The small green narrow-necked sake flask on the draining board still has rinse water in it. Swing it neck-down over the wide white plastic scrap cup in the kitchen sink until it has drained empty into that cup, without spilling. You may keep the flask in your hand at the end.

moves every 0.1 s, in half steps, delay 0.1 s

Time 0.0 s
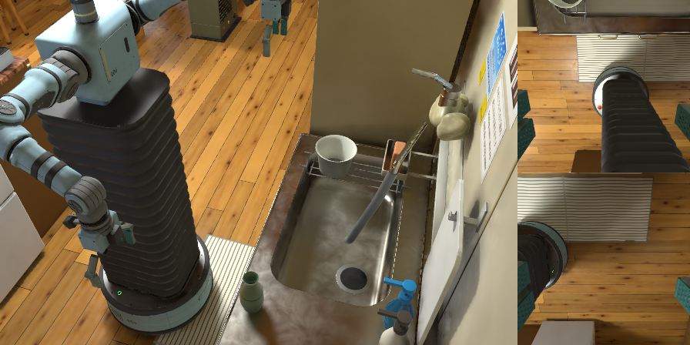C545 R409734412500600500469500405120e362653441 L507677559500600500469500405120e455639584

hold
R500502500 L500502500
R500510500e500510500 L500510500e500510500
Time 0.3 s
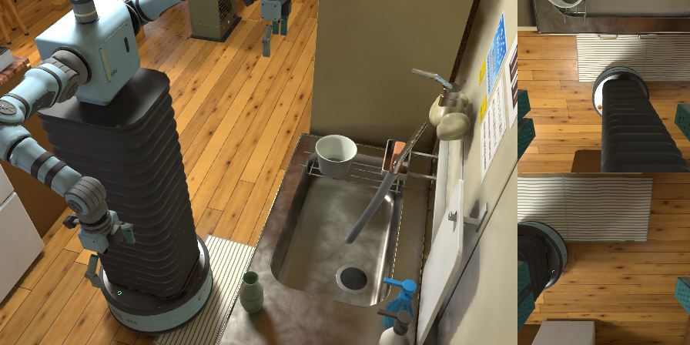C545 R409734412500600500469500405120e362653441 L507677559500600500469500405120e455639584

R500520500e500522500 L500520500e500524500
R500532500e498536501 L499532503e500536500
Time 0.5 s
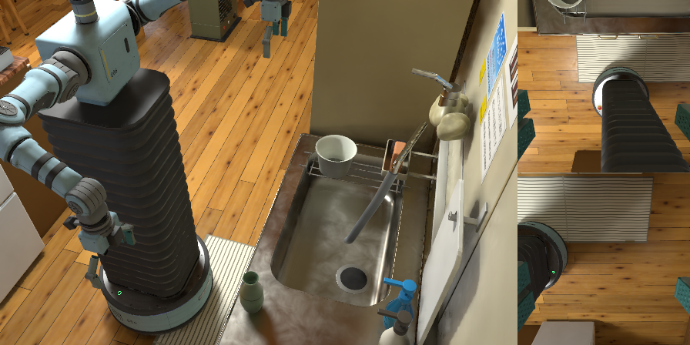C545 R409736412500600500469500405120e362653441 L507679559500600500469500405120e455639584

R500540500e498542501 L498540501e498538501
R500550500e502546499 L498550501e500544500
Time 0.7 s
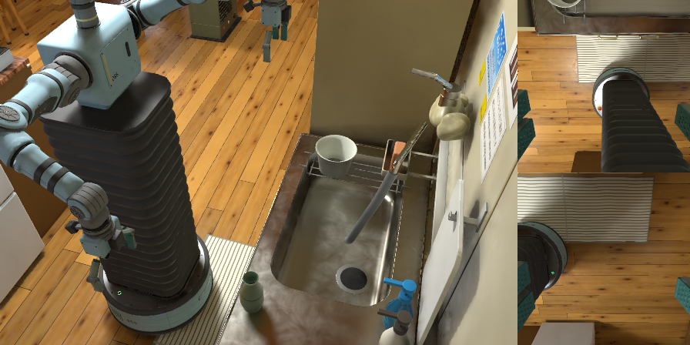C545 R409740412500600500469500405120e362656441 L507683559500600500469500405120e455642584

R501554502e504548499 L498554501e502550499
R501548502e500546500 L499550503e502550499
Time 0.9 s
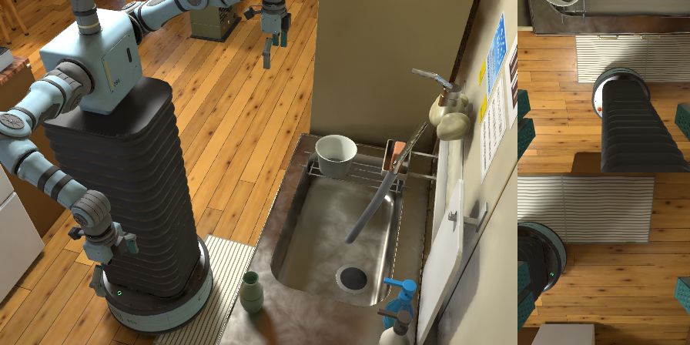C545 R409746412500600500469500405120e362661441 L507688559500600500469500405120e455647584

R500544500e498546501 L499546503e500546500
R500542500e498546501 L499544503e500546500
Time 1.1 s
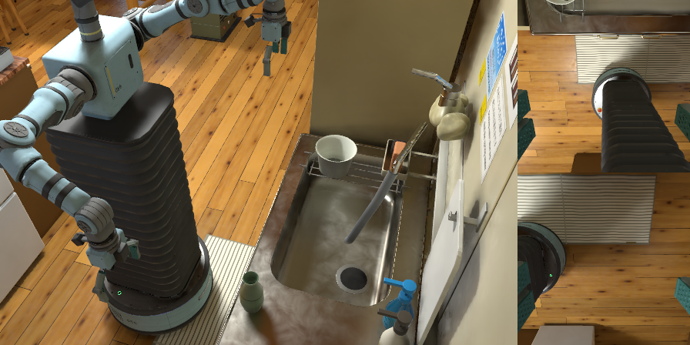C545 R409751412500600500469500405120e363667441 L507694559499600500469500405120e455653584

R500548500e500546500 L498548501e502548499
R500546500e500546500 L498546501e500546500
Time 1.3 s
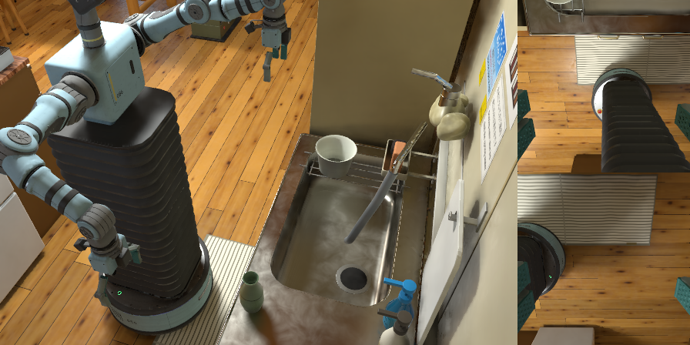C545 R409756412500600500469500405120e363672441 L507699559499600500469500405120e455658584

R500544500e498546501 L498546501e500546500
R500546500e500546500 L499548503e500546500
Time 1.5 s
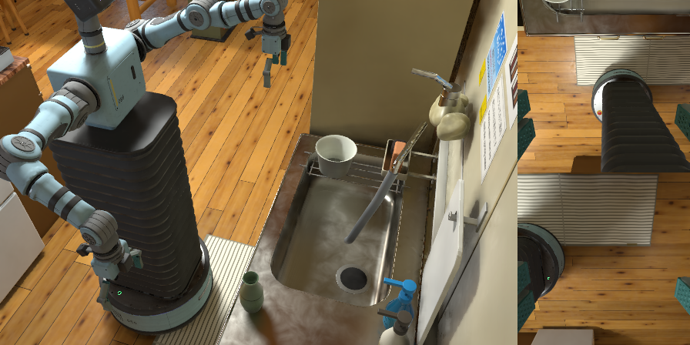C545 R409761412500600500469500405120e363677441 L507704559499600500469500405120e455663584

R500544500e500544500 L499544503e500544500
R499546503e500546500 L498546501e500546500
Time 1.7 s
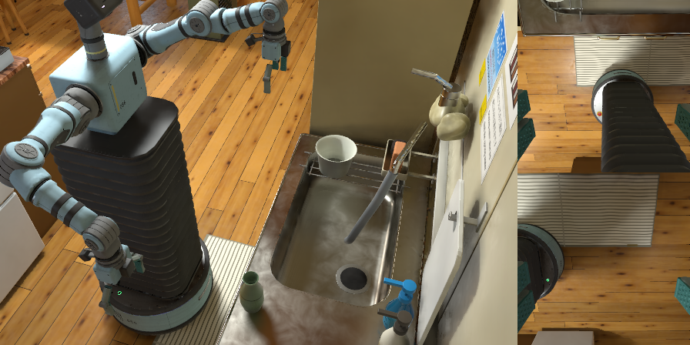C545 R409766412500600500469500405120e363682441 L507709559499600500469500405120e455668584

R501544502e498544501 L498544501e500544500
R500546500e500546500 L498548501e500546500
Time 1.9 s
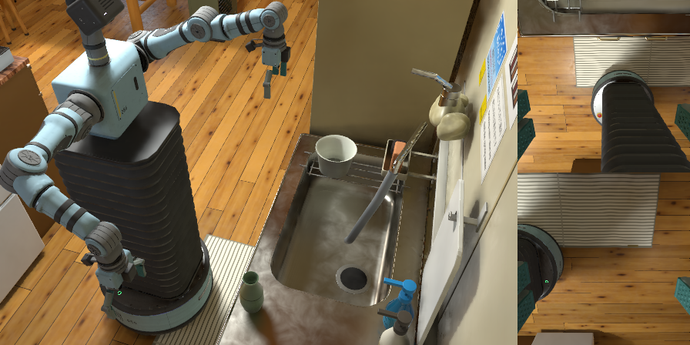C545 R409771412500600500469500405120e363687441 L507714559499600500469500405120e455673584

R500544500e500546500 L499546503e500546500
R500544500e498544501 L499544503e500544500
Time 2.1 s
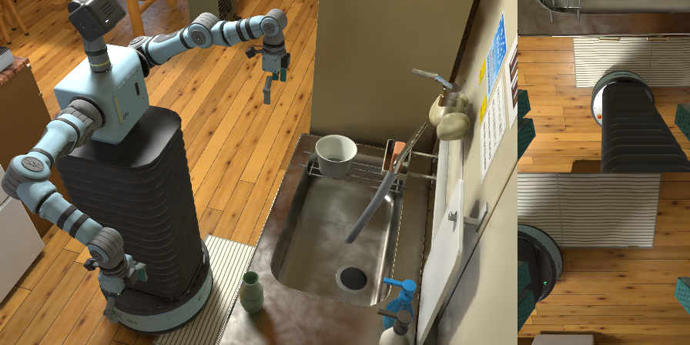C545 R409776412500600500469500405120e363692441 L507719559499600500469500405120e455678584

R498542501e498546501 L498542501e500544500
R498532501e496540501 L498532501e500542500
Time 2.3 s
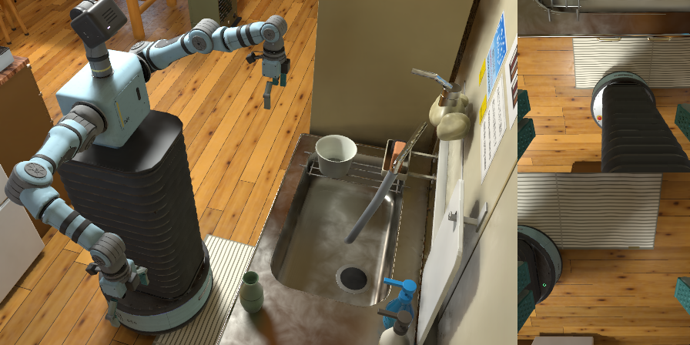C545 R409781412500600500469500405120e363697441 L507724559499600500469500405120e455683584

R500518500e496526501 L498518501e500528500
R501508502 L501508502e500510500
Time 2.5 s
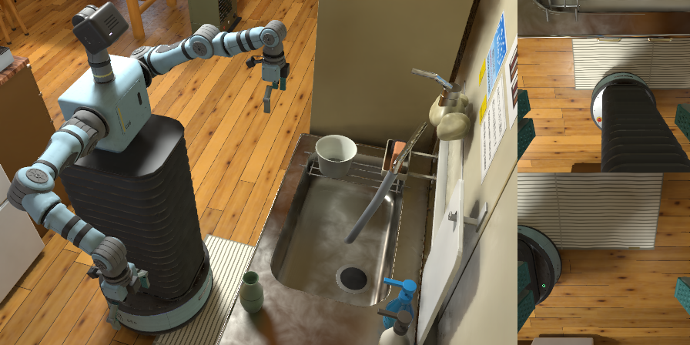C545 R409784412500600500469500405120e362701441 L507727559500600500469500405120e455687584

hold
hold
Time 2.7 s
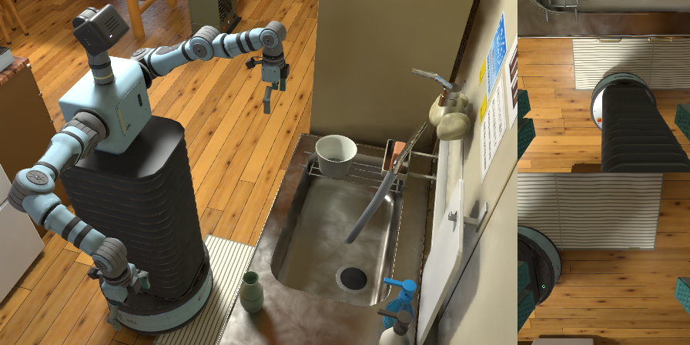C545 R409784412500600500469500405120e362703441 L507727559500600500469500405120e455689584

L500502500
hold
R500500500499500498497 L503502497
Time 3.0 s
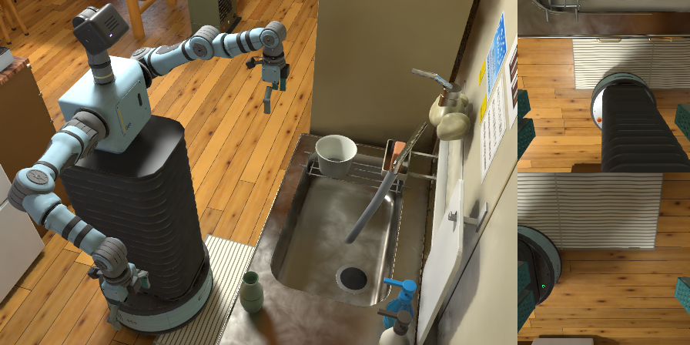C545 R409784412500600500469500405120e362702441 L507727559500600500469500405120e455688584

R505496503498500494500 L516510491496502495500
R513494509498500488495 L532520482493504490500
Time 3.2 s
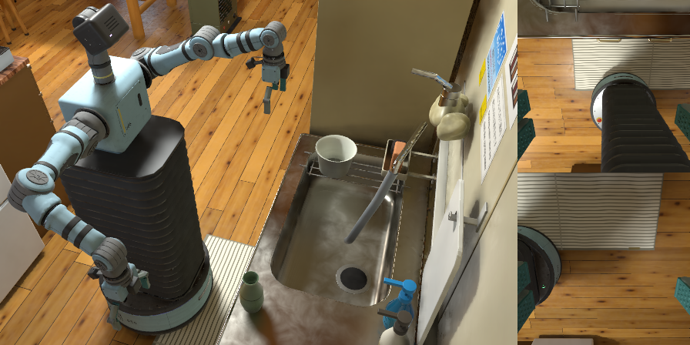C545 R409784412500600500469500405119e362703441 L507727559500600500469500405120e456689584

R525490513496500480500 L547530471486506483500e527566492
R537488518494500473497 L556536464481508479500e533582492
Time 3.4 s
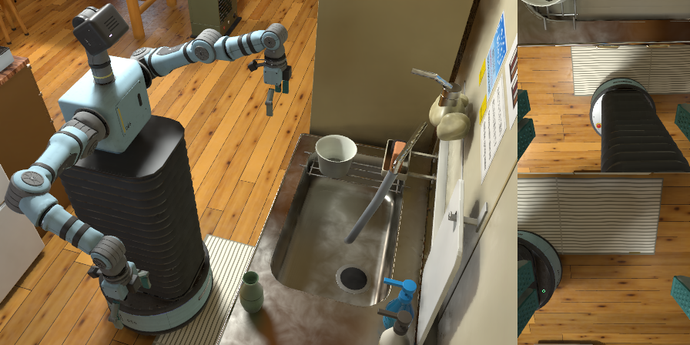C545 R410783412505600499469500405114e359704440 L510729557504600498468499405120e457692583

R550486520494502468500 L557542461478510475500e529596493
R561484523494502466497e465604496 L553542461477512474500e526602496
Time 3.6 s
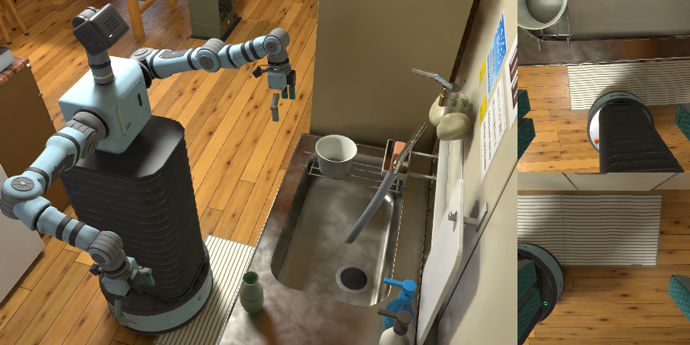C545 R414782414514599496469501405111e352710440 L515733554510599491465495407120e460701582

R572484524492504467500e496644501 L542542466476514476500
R587484523490504468497e526644509 L530540470476514478500
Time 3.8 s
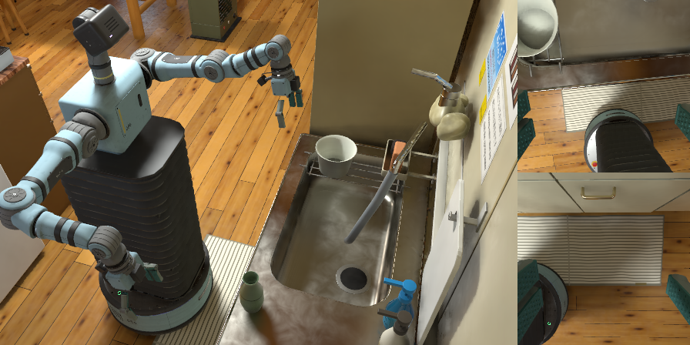C545 R420780417525597494469502405108e349720440 L521737550519597483460491409120e463710582

R596484525489504472500 L516540476477516480500
R601480528487506473497 L507536481477520480500
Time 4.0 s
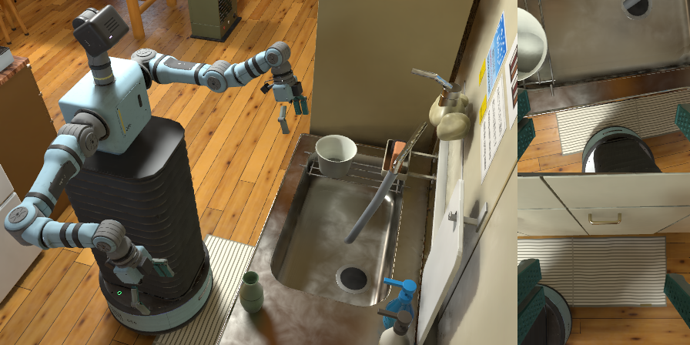C545 R428778419536593490467503405104e351736440 L524741546525593474454487412120e464720582

R601480530488508474500 L495540485478524482500
R600474532489508476497 L490538486478526484500
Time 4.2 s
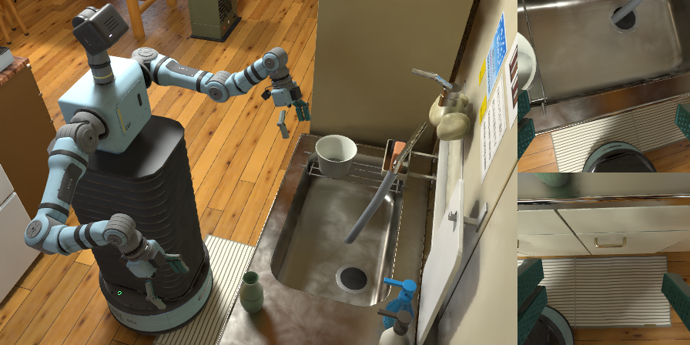C545 R439776422544588486466502406101e359747442 L525745544530589464447484417120e464731583

R599472535489508478500 L486540488479528486500
R592474534490510480497 L486538488479528486500
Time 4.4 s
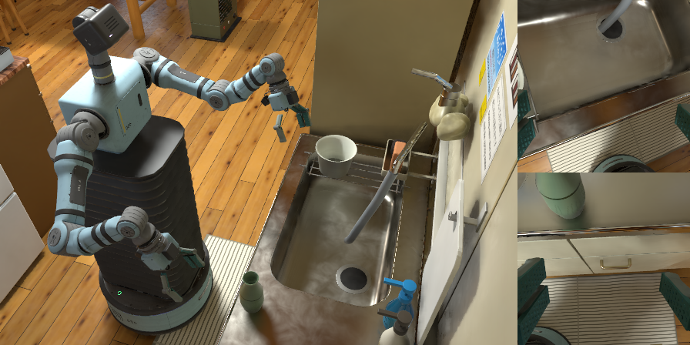C545 R450773425551584481463502407098e370756446 L524748542532583455438482423120e463740585

R585474532490510482500 L483540486479526486500
R574476530491508486497 L483542484478524484500
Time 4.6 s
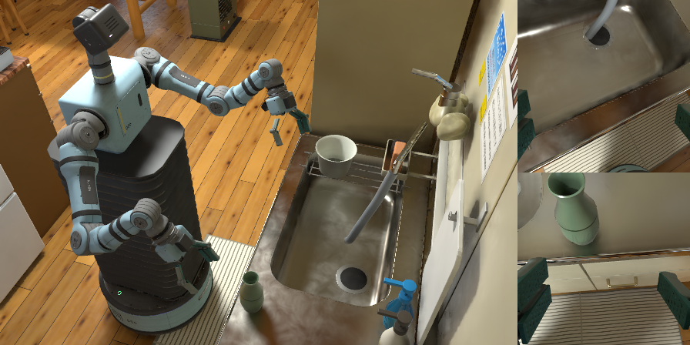C545 R459770428556580477460501408095e381762451 L522752541531578446430480431120e462747587

R558482524492506488500 L481542487476522482500
R541486519495506491500 L479540486475520480500
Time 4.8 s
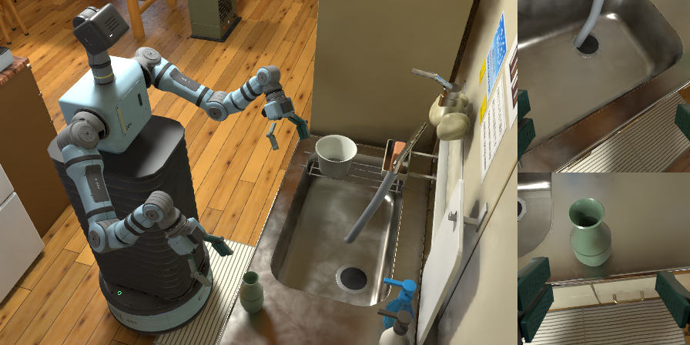C545 R468767431559576473458501409092e391765457 L520757539531572438423480439120e459755590

R522492510496504495500 L477540488475516479500
R508498504 L472538490474516477500
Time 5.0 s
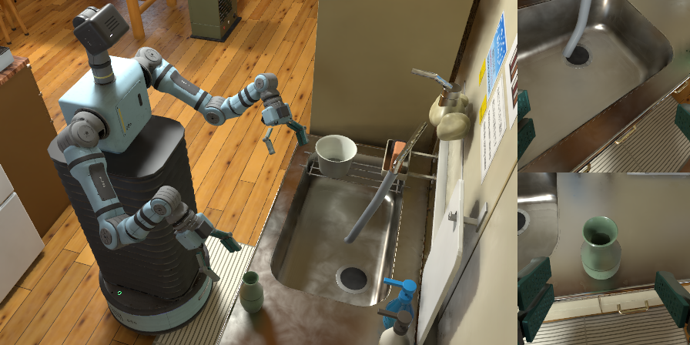C545 R472766433561574470456500410092e396766461 L518761538531564429418481447120e456762593

L468536491474514477500
L464536492474512477500
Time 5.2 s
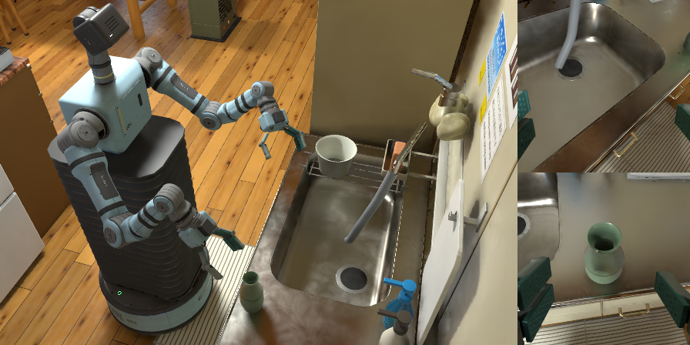C545 R473765434561573469455500411092e397766462 L516765537532554422413484453120e451770596

L458532494474512477500
L455532495473512475500
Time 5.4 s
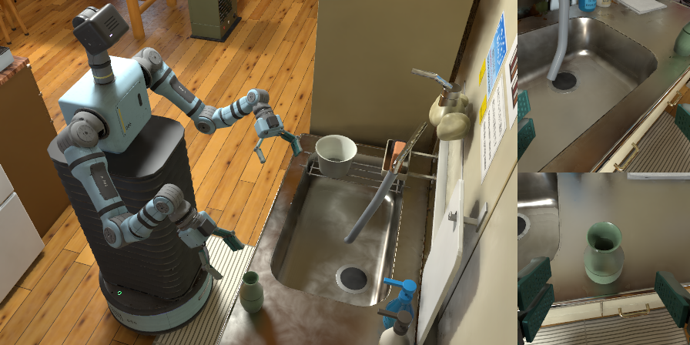C545 R473765434561573469455500411092e397766462 L512768536533544417410488458120e445777599

L457530496476512478500
L461530495480512481500
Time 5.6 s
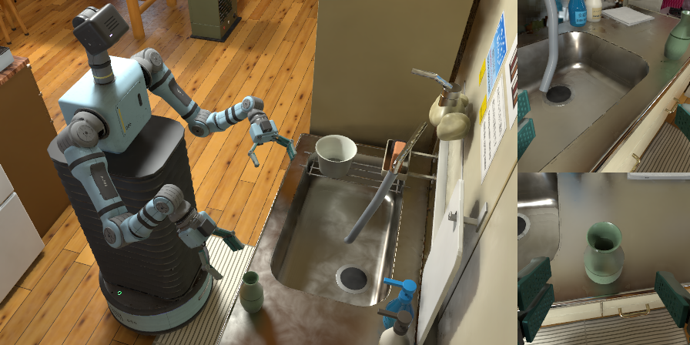C545 R473765434561573469455500411092e397766462 L507772535533533412407493463120e439783602

L471526494483510486500
L482518495487508491500
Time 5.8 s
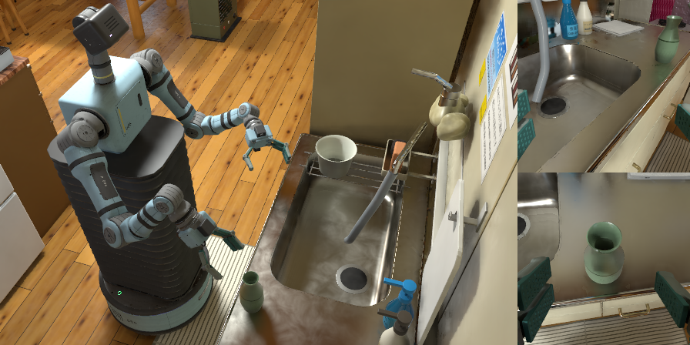C545 R473765434561573469455500411092e397766462 L503775535532524408406498467120e433787605

L489510497
L496504499497502499500
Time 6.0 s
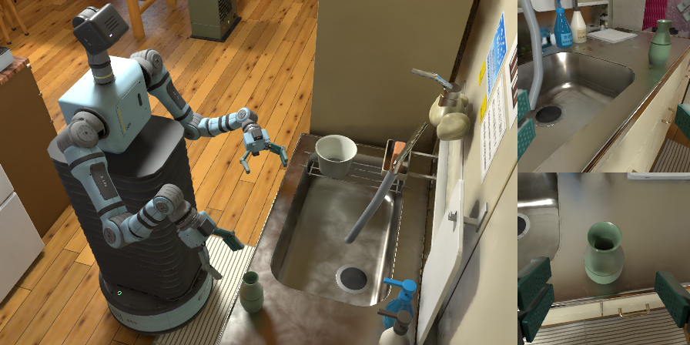C545 R473765434561573469455500411092e397766462 L501777534530518406405500470120e430788605

hold
hold
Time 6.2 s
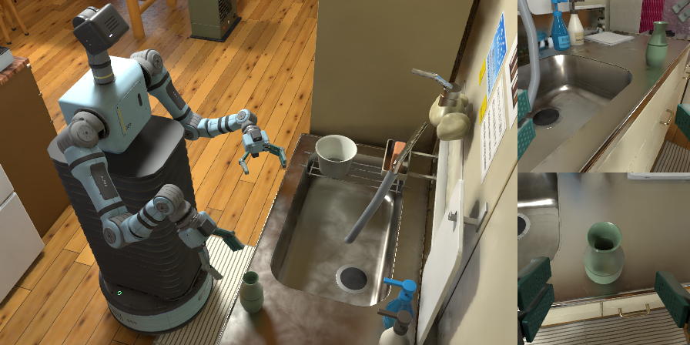C545 R473765434561573469455500411092e397766462 L500777534529517406405500470120e430789606

R522516489
R545532478500500500488
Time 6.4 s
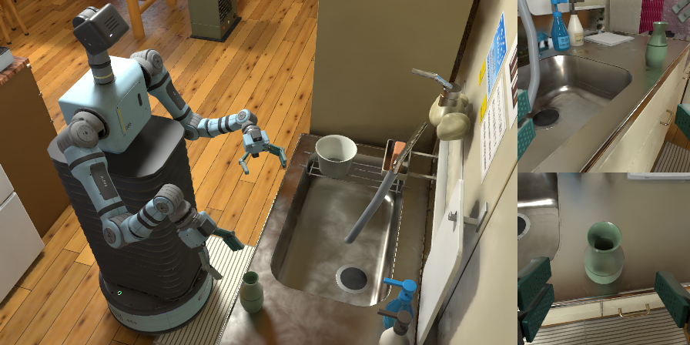C545 R473765434561573469455500411092e397766462 L500777534529517406404500470120e430789606

R558544472
R556548472499500498475
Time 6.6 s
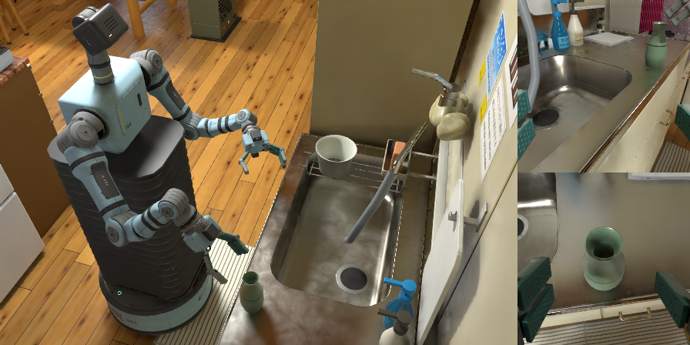C545 R478769431561573470456500410091e400766464 L500777534529517406404500470120e430789606

R544540480
R527526487497500499460
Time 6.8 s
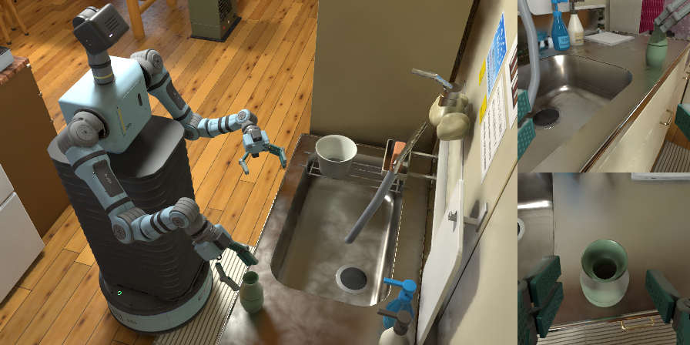C545 R484774428561574470456500410070e404765466 L500777534529517406405500470120e430789606

R511512495497502499460 L498500501
R503504497497502499460
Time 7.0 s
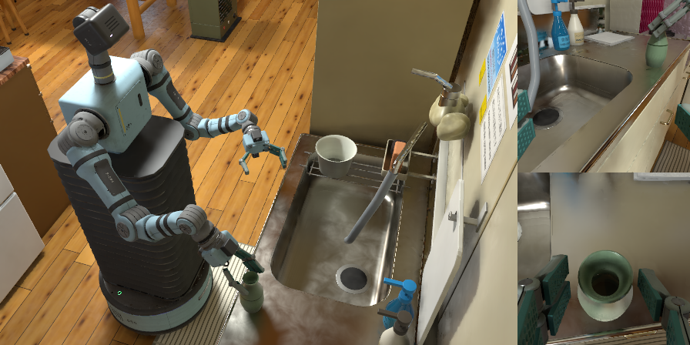C545 R488778427561574470456500410058e406765467 L500777534529517406404500470120e430789606

R500500500499500498460
hold
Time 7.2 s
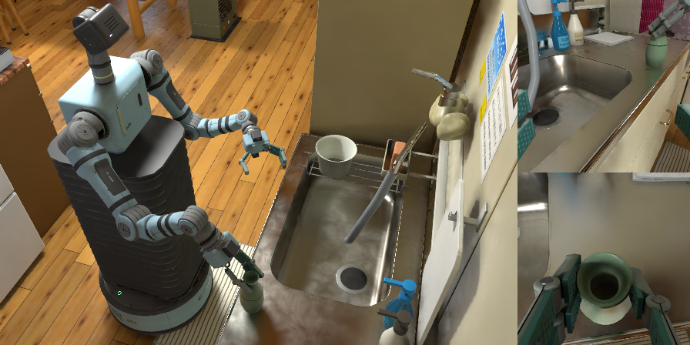C545 R488778426561573470455500411040e406765467 L500777534529517406404500470120e430789606

hold
R501480502498498501500
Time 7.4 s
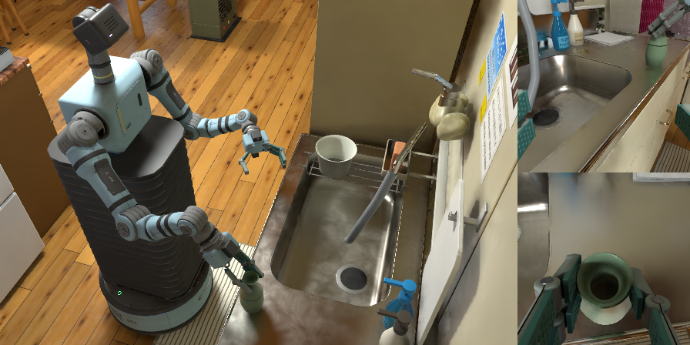C545 R488778426561573470456501410040e405765467 L500777534529517406404500470120e430789606

R502458508498494501500
R506438527499484498500
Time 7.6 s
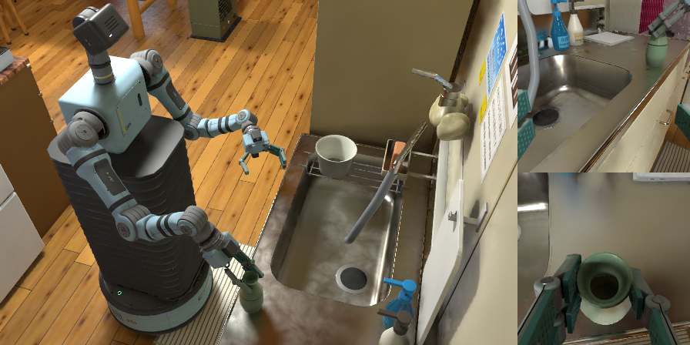C545 R488777426561573470456500410040e406764467 L500777534529517406404500470120e430789606

R509428550499474498500
R513434577499466498500
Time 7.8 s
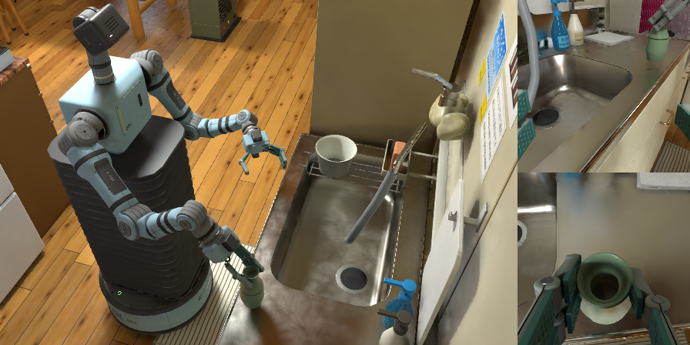C545 R489771429563573473460500408040e407762466 L500778534529517406404500470120e430789606

R517452597500464500500
R522470611500464500500
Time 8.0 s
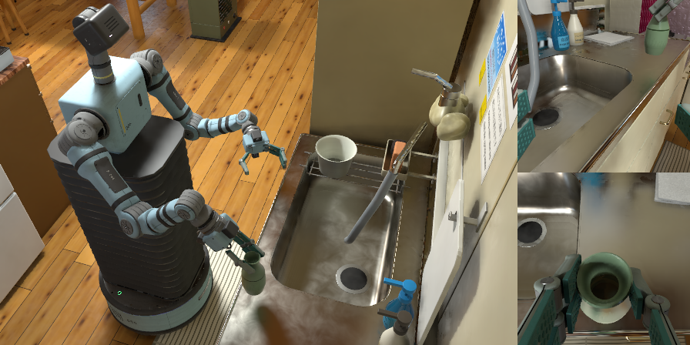C545 R490764436566573480471500404040e410760467 L500777534529517406404500470120e430789606

R524482612502466499500
R523492614502468499500
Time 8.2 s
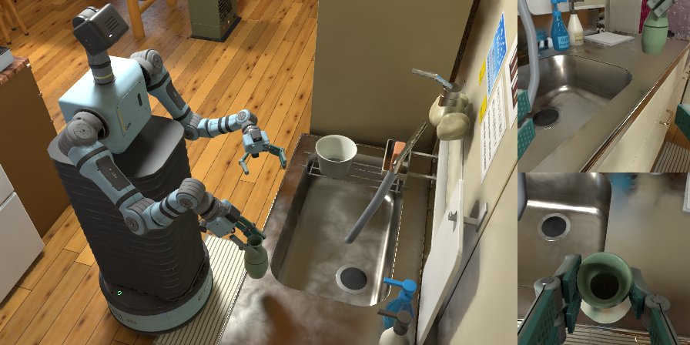C545 R492761447567573488483499401040e413760471 L500777534529517406404500470120e430789606

R521498615502470499500
R521500615502472499500
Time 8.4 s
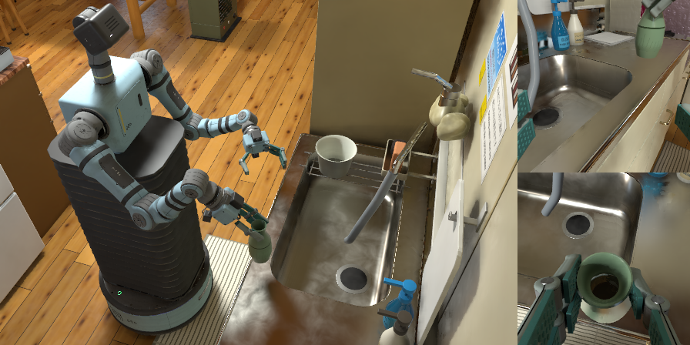C545 R494760459568573496494499400040e416762476 L500778534529517406404500470120e430789606

R521502617502472499500
R521502615502472499500
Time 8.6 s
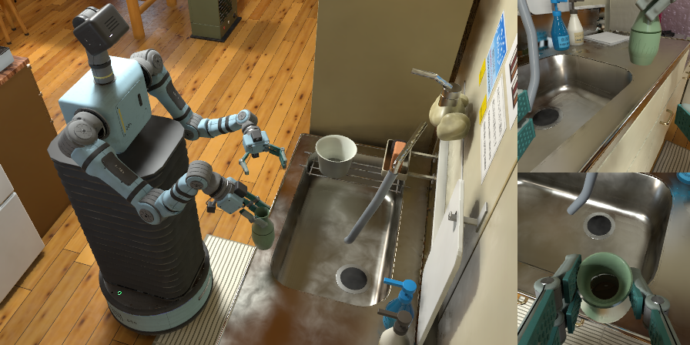C545 R497760471568573502504499400040e419763483 L500777534529517406404500470120e430789606

R521502615502470499500
R519502616502470499500
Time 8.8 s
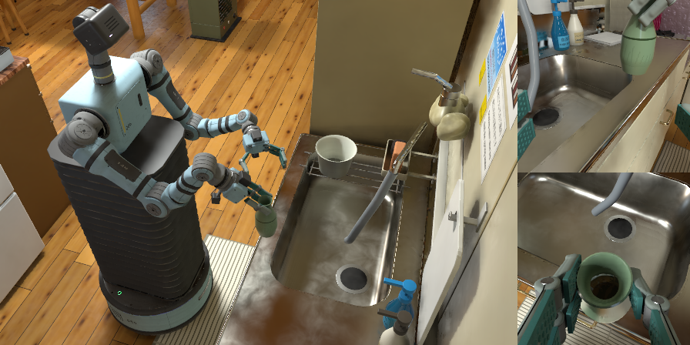C545 R499761483568573509514499401040e422764490 L500777534529517406404500470120e430789606

R518502614502472499500
R515502604500472500500
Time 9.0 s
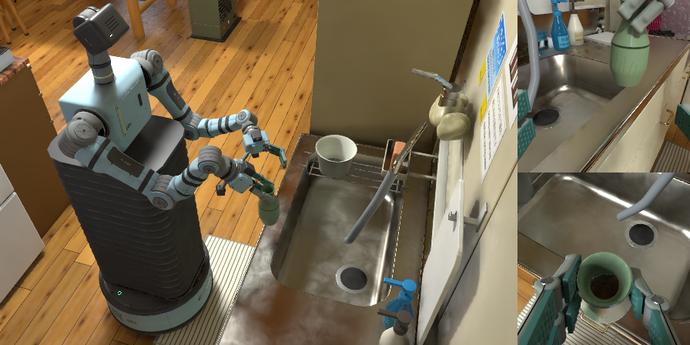C545 R501762495566573516524500403040e424764498 L500777534529517406404500470120e430789606

R514500588500474500500
R510498568502480499500
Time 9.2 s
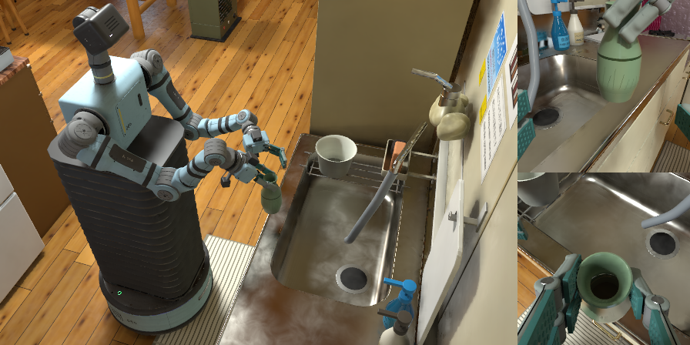C545 R503762507564573523534500406040e426763505 L500777534529517406404500470120e430789606

R506496546501486497500
R503496522
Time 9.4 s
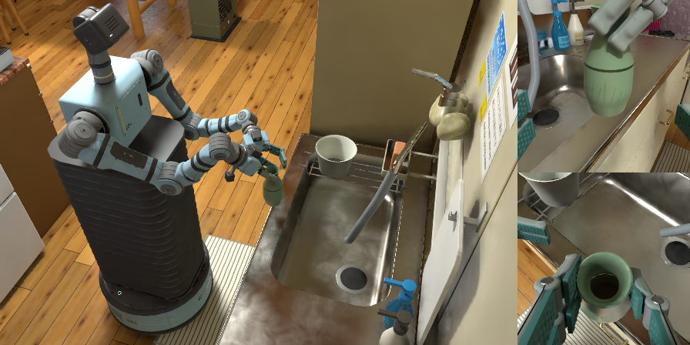C545 R504762514562573528541500409040e427762510 L500777534529517406404500470120e430789606

R500496506
hold
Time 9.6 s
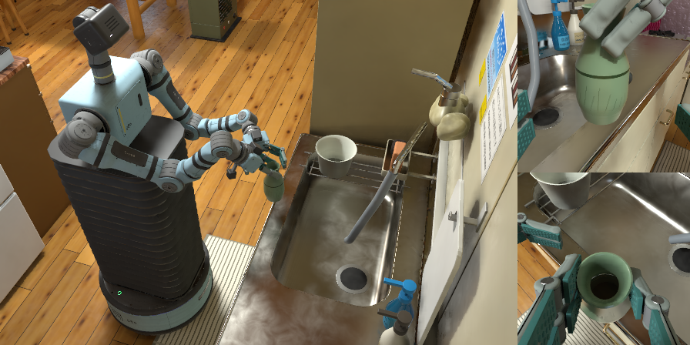C545 R505762517562573530544499410040e427761511 L500777534529517406404500470120e430789606

hold
L509506474501500497500
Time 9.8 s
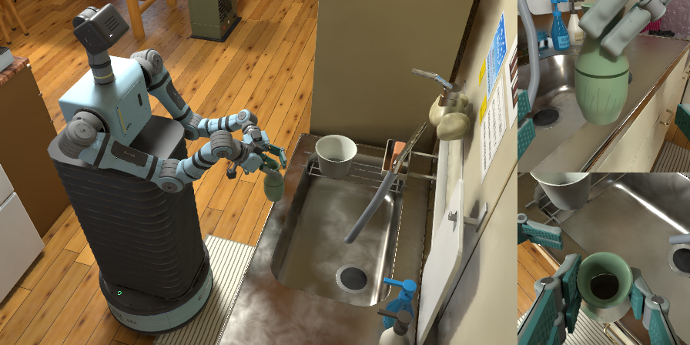C545 R505762517562573530544500410040e427761511 L500777534529517406404500470120e430789606

L521512447501500497484
L526514429501502497500
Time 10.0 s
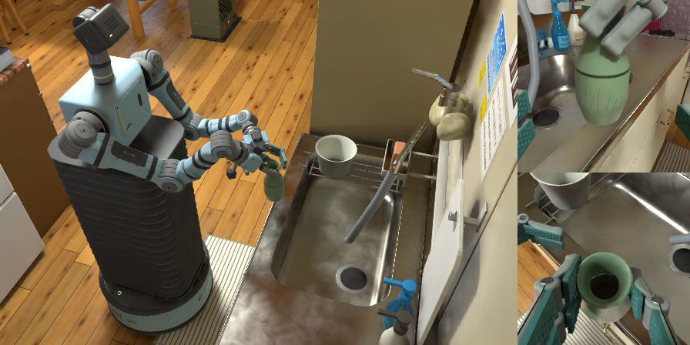C545 R505762517562573530544500410040e427761511 L501778532529517406404501471120e430788604

L525514425501500497468
L519512440501498497500
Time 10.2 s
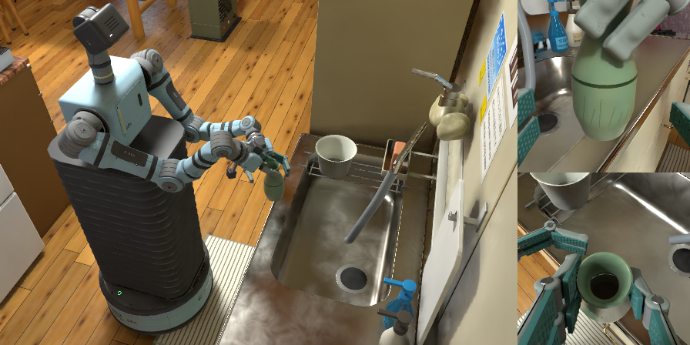C545 R505762517562573530544499410040e427761511 L504780525528517406404502472106e433786597

L512506459501498497460
L504502480502498499460
